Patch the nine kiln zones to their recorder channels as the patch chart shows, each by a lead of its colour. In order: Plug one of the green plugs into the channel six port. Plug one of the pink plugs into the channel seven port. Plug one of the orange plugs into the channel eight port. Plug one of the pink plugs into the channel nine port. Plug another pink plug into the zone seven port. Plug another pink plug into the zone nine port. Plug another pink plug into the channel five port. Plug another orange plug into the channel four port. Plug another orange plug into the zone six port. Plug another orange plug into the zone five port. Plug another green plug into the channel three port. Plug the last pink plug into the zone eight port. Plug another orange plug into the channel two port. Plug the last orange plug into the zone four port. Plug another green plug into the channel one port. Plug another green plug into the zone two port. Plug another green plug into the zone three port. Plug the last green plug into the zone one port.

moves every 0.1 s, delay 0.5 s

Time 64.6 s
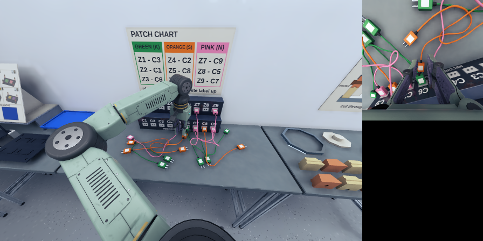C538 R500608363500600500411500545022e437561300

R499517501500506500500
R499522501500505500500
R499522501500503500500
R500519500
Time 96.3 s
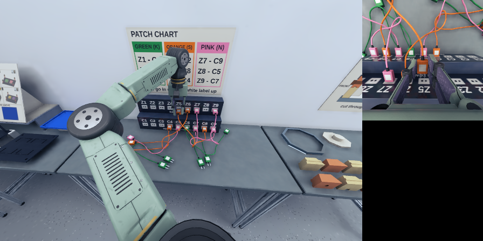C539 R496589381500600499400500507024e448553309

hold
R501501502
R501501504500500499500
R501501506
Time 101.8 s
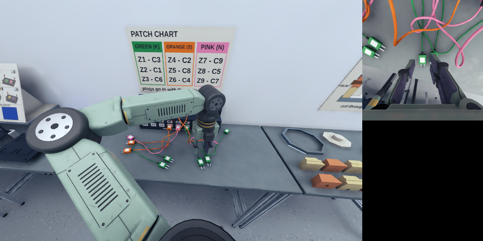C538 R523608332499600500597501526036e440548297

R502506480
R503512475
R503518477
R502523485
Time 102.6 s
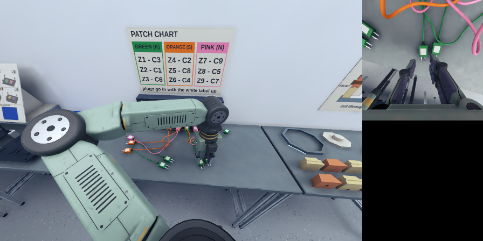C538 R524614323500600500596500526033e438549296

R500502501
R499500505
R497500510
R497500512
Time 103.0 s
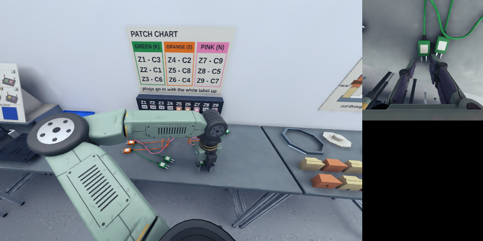C539 R525622321500600500596500526033e438552296

R497500512
R497500512
R496500512
R496500513
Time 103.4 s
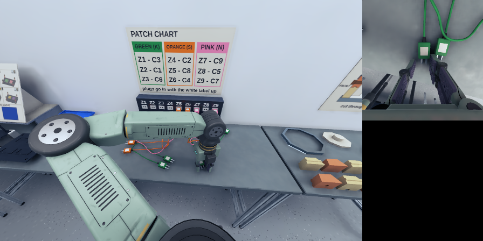C538 R524623323500600500596499526033e438553297

R497500512
R498500507
hold
hold
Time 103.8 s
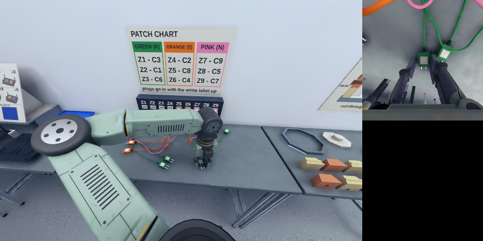C538 R523623328500600500596500526033e438553297

hold
R500500500500500500467
hold
hold
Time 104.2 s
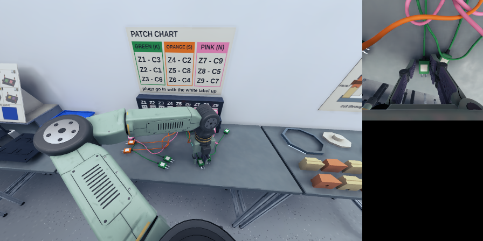C538 R522623331500600500596499526033e438554297

hold
hold
hold
hold
hold
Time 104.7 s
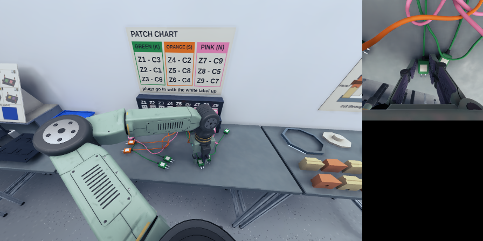C538 R522623331500600500596499526026e438554297

hold
hold
R501487500
R499473501e500492496
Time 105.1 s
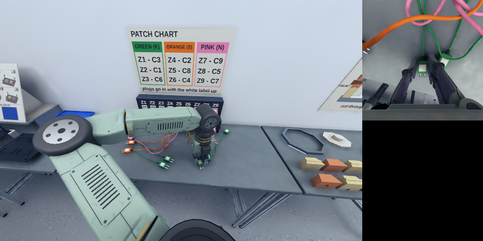C538 R522623331500600500596499526024e438554297

R490463507e497490490
R479461514e493492485
R468465522500502500500e490497483
R462475527500507501500
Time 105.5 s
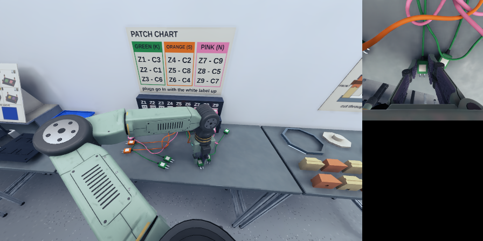C538 R522623331500600500596500526024e438554297

R461481527500521501500
R466485524500535501500
R472488520500544501500
R476490517500546501500e497503497
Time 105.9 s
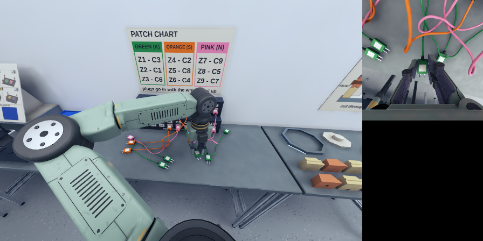C538 R514606337501600501597499525024e435550292

R478490516501547501500e498500496
R478490515501546500500e499496495
R479490515500546500500e499497497
R479490515500547501500e500498499
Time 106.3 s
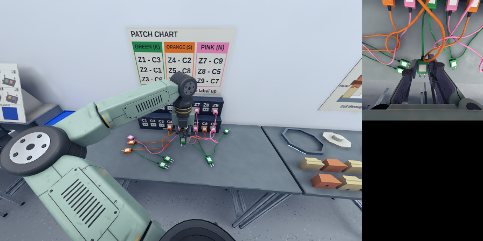C538 R501600345501600500600499491024e432554289

R480491515501546501500e501494498
R479491515501546500500e500498499
R479491514500546500500e501494498
R479492514500546500500e502495500
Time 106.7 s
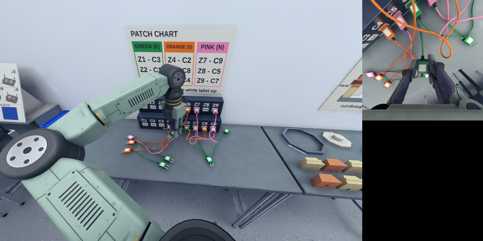C538 R490595353501600500566499425024e431555288

R479491515501547501500e502499503
R480493515501546500500e502497502
R481500515500546501500e502499503
R483508515500546501500e501505505
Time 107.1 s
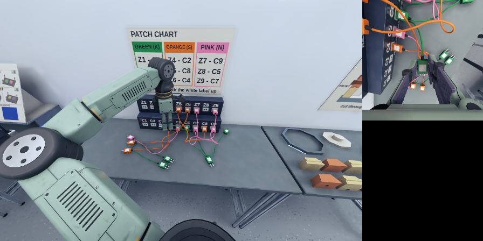C538 R483591358501600500515500401024e431554287

R489517513501546500500e500505503
R494524510501546500500e499509504
R498529508501547501500e497517505
R501533508500545500500
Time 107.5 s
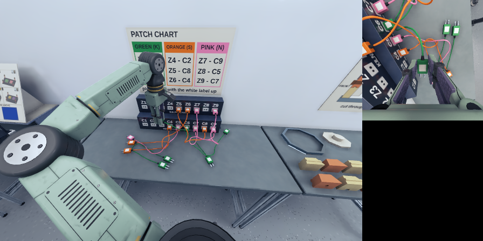C538 R473589365500600500443500418024e432553288

R501535509500534500500
R501536509500522500500
R501529507501511500500
R500520504
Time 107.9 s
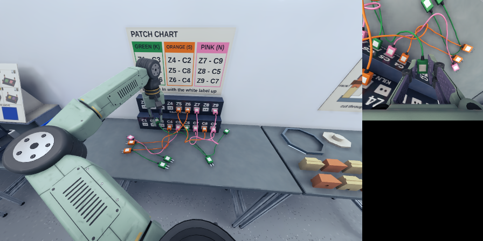C538 R470598370500600500404500470024e432557290

R500510502
hold
hold
hold
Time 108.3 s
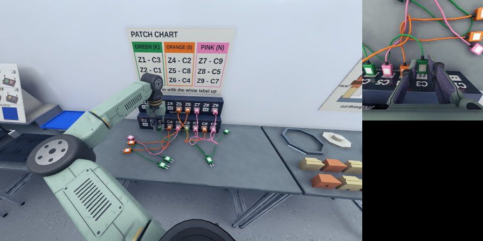C539 R470612373500600500400500506024e431566293

R500500501499501501500
R500500503499502501500
R500500506
R500500507
R501500508
